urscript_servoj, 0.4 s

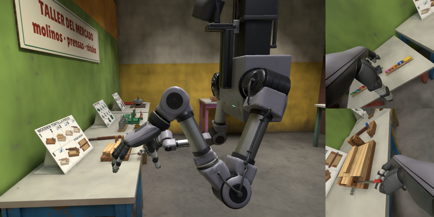R joints -7 16 92 -17 -42 139, 517 -430 47, 86 23 -45, 2 -90 -43, 9, tips 16 34 124, 21 58 125, 5 58 125, -12 43 56, -28 40 51. L joints 21 16 135 17 -115 13, 464 308 302, 4 -1 -100, -100 0 -4, 96, tips 15 12 123, 26 -106 124, 5 -106 125, -16 -106 122, -40 -102 103. Torso joints 518. Base. Camera 409 881 566, -4 -99 -17, -100 4 -1
servoj([-0.1186, 0.2794, 1.6123, -0.3011, -0.7392, 2.4262]) # right
rq_move(231) # right
set_thumb([0.016, 0.034, 0.124]) # right
set_index([0.021, 0.058, 0.125]) # right
set_middle([0.005, 0.058, 0.125]) # right
set_ring([-0.012, 0.043, 0.056]) # right
set_little([-0.028, 0.040, 0.051]) # right
servoj([0.3639, 0.2811, 2.3600, 0.3044, -2.0116, 0.2267]) # left
rq_move(0) # left
set_thumb([0.015, 0.012, 0.123]) # left
set_index([0.026, -0.106, 0.124]) # left
set_middle([0.005, -0.106, 0.125]) # left
set_ring([-0.016, -0.106, 0.122]) # left
set_little([-0.040, -0.102, 0.103]) # left
set_torso([0.518])
set_base([0.000, 0.000, 0.0000])

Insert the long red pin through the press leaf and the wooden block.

servoj([-0.1051, 0.2766, 1.5960, -0.3006, -0.7349, 2.4219]) # right
rq_move(255) # right
set_thumb([0.019, 0.062, 0.112]) # right
set_index([0.020, 0.043, 0.119]) # right
set_middle([0.005, 0.044, 0.118]) # right
set_ring([-0.012, 0.042, 0.056]) # right
set_little([-0.027, 0.039, 0.051]) # right
set_index([0.026, -0.105, 0.124]) # left
